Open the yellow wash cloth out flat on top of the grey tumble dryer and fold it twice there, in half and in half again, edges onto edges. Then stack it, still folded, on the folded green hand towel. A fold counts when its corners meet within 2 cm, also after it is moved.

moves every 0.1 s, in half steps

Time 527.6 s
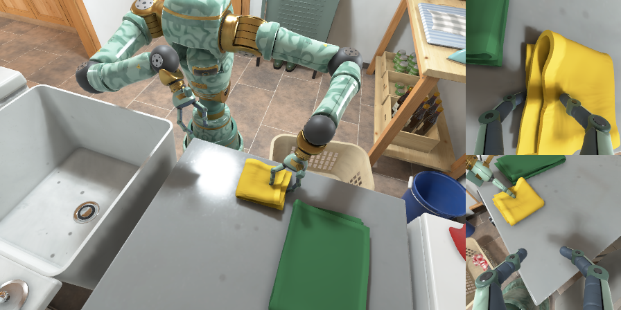C551 R481610362543571444421500439034t500477596i500522597e406603402 L533635335459586469410468530032t500522597i500479596e578591405

L493502504505500513500t500495500i500505501
L491502506505500513500t500494499i500505500
L493502506506500515500t500494499i500505500
L493502506506500517500t500495500i500504500
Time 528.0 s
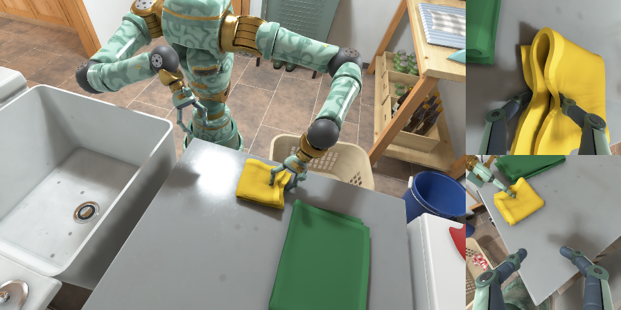C551 R481610362543571444421500439034t500477596i500522597e406603402 L532636335450582472414457528019t500517596i500486596e578591405

L493500506507500521500t500495500i500504501
L493500506508500525500t500495500i500503501
L493502506510500532500t500494500i500504501
L493502506512500538500t500494499i500504500
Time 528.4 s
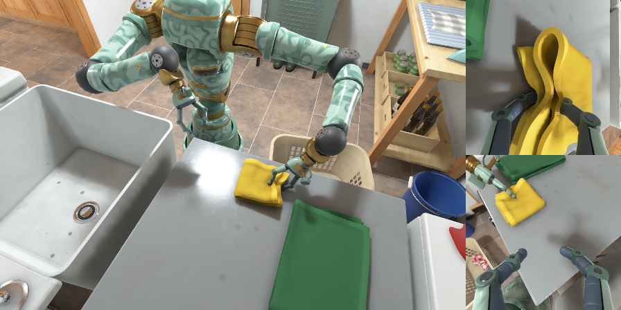C551 R481610362543571444421500439034t500477596i500522597e406603402 L531636336433571477426438524012t500514598i500491596e578591405

L495500505508500525500t500493499i500504501
Lt500495498i500501500
L495494505t500490496i500508497
L493486506t500485494i500514493
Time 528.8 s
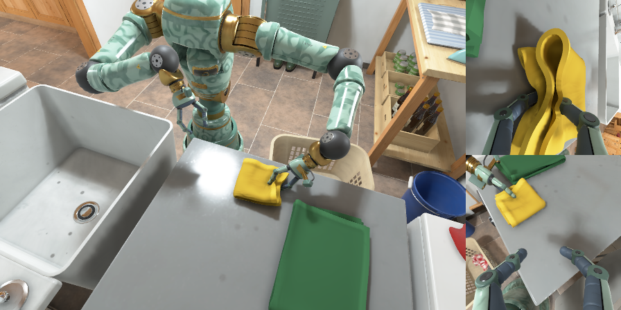C551 R481610362543571444421500439034t500477596i500522597e406603402 L530635336429567479430432523010t500513597i500492596e578591404

L493478506t500484493i500516492
L495478505t500488495i500511495
L495480505t500492497i500507498
L493480506
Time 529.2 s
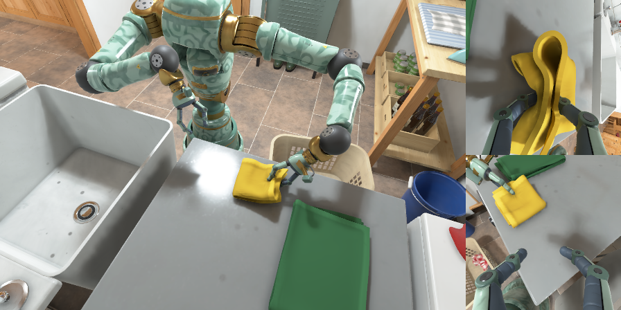C551 R481610362543571444421500439034t500477596i500522597e406603402 L529631336429567479430432523010t500513597i500492596e578592405

L495486505
Li500508497
hold
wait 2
L497492503497500497500
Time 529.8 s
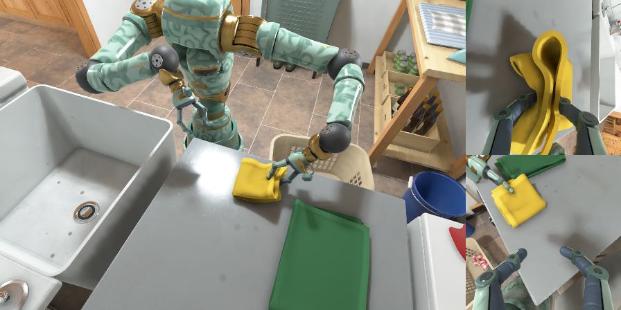C551 R481610362543571444421500439034t500477596i500522597e406603402 L529630336428567479430432523010t500513597i500492596e578592406

L494484501496500491500
L488474503496500484500
L484466502493502479500
L484464502491502473500
